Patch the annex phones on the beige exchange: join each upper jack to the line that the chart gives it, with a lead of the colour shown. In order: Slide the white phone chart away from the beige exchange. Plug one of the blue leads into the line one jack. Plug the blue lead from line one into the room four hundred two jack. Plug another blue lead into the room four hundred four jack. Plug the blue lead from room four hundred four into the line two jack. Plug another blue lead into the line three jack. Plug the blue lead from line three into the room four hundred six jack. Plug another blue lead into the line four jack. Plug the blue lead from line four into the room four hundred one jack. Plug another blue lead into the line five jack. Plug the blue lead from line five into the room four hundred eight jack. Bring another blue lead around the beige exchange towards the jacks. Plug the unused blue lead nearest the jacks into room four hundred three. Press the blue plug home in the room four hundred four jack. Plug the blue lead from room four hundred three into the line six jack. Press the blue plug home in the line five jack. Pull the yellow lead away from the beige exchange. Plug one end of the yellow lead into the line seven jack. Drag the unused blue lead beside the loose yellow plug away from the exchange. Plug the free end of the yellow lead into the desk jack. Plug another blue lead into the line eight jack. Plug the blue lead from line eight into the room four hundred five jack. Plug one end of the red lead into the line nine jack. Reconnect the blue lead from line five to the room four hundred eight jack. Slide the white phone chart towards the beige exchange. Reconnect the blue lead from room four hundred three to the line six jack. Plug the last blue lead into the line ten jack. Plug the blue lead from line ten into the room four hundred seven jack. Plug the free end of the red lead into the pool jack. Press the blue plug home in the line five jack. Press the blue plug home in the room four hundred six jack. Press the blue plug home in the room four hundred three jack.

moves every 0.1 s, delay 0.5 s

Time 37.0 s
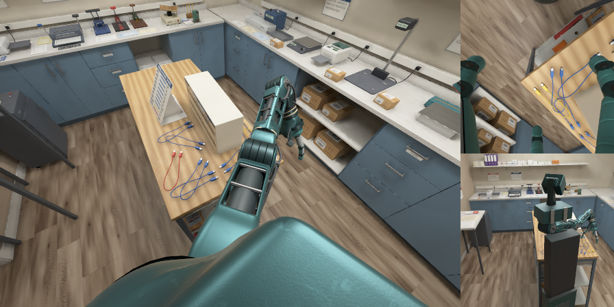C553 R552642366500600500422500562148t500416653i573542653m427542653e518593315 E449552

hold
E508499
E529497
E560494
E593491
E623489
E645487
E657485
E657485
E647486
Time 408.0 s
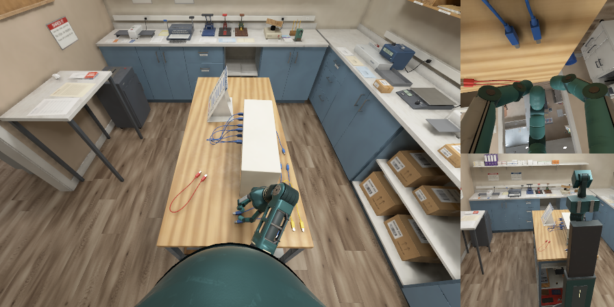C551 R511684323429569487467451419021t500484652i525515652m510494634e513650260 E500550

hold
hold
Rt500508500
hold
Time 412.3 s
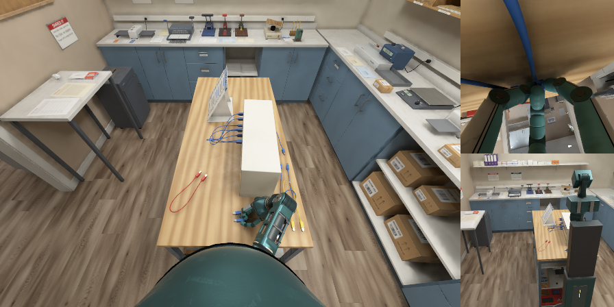C551 R515704323428568485466447423009t500491653i516509655m510494634e515649262 E500550

R507466497510501505500t500504498
R509466497507502507500t500508496
R511466499505502508500t500511495
R512466502504502509500t500514493
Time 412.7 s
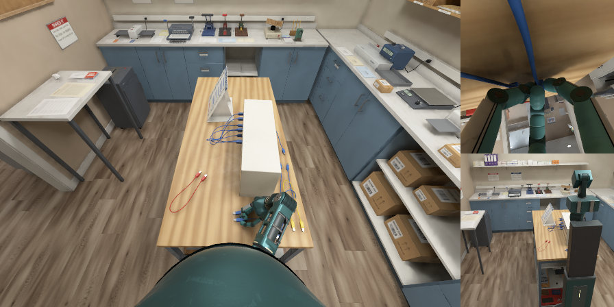C551 R514702323428568485466447423009t500491653i516509655m510494634e515649261 E500550

R514467502504503508500
R515468501504503507500
R515468500504503506500
R515468501505503506500
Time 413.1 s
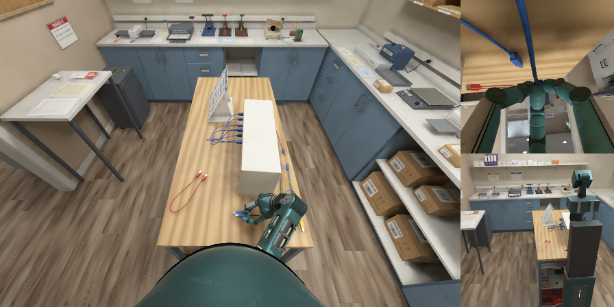C551 R517688322424565495467455417010t500488654i515508655m510494634e515650259 E500550

R515468502505503505500
R516470504506503504500
R516470505506503503500
R516469505507503502500
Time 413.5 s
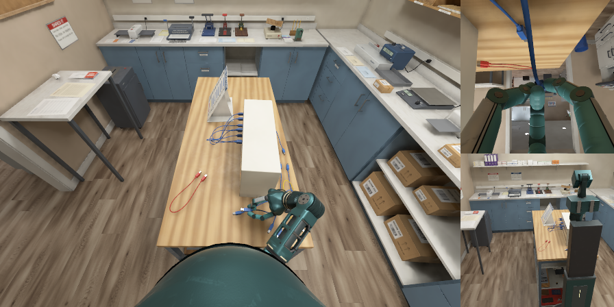C551 R522674323417556502468456416009t500492652i516509655m510494634e520649260 E500550

R515468504507503502500
R514468503507502502500
R514468502506502501500
R515468502506502500500
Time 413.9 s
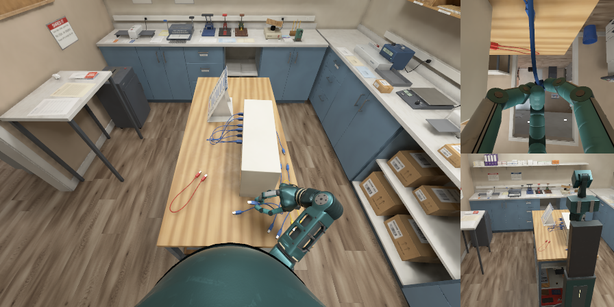C551 R528661324414550509468460414009t500492652i516509655m510494634e526647262 E500550

R515467501506502500500
R514468500506501501500
R513468499507501501500
R512469498506501500500
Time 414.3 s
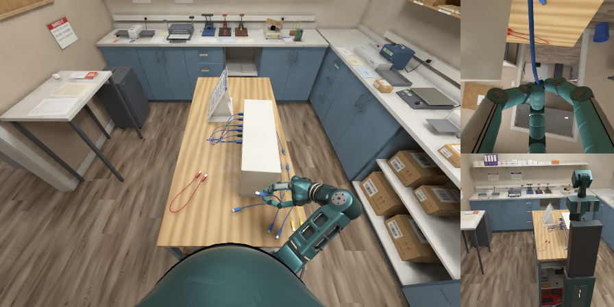C551 R535648326413546518465468412009t500492652i516509655m510494634e531644264 E500550

R509475498505501500500
R506484499503501500500
R503492501
hold
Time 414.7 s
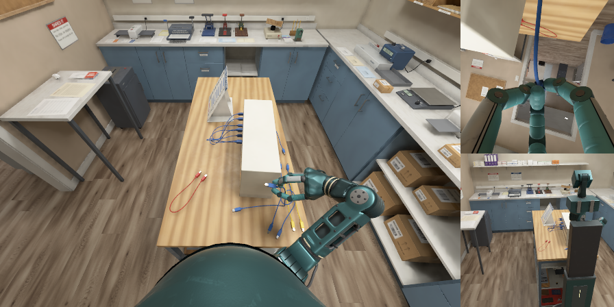C551 R541634327414544524463476410009t500492652i516509655m510494634e538641266 E500550

hold
hold
hold
hold
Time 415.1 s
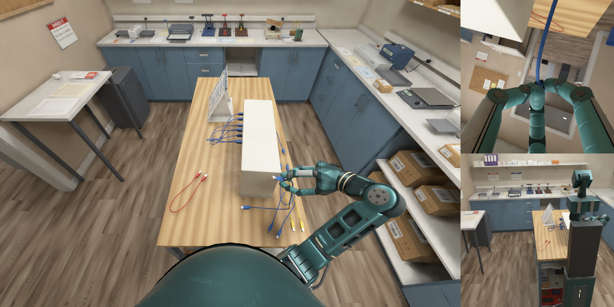C551 R545624326414543528461482410009t500492652i516509655m510494634e544638267 E500550

hold
hold
hold
hold
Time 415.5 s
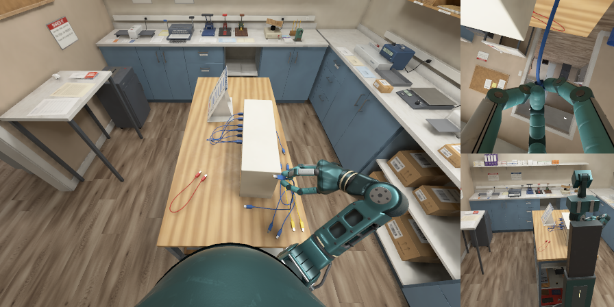C551 R545623327414542529461482410009t500492652i516509655m510494634e544637267 E500550

hold
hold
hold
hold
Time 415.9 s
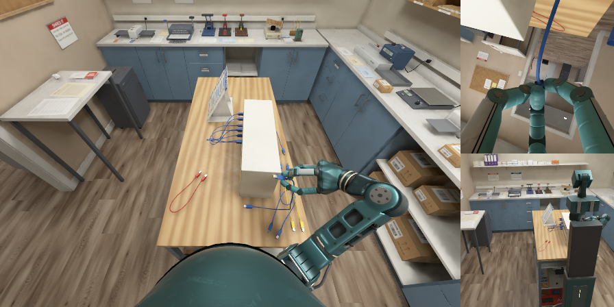C551 R545623327414542529461482410009t500492652i516509655m510494634e544637267 E500550

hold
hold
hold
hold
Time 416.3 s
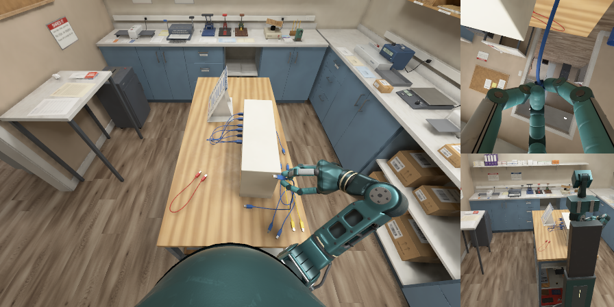C551 R545623327414542529461482410009t500492652i516509655m510494634e544637267 E500550

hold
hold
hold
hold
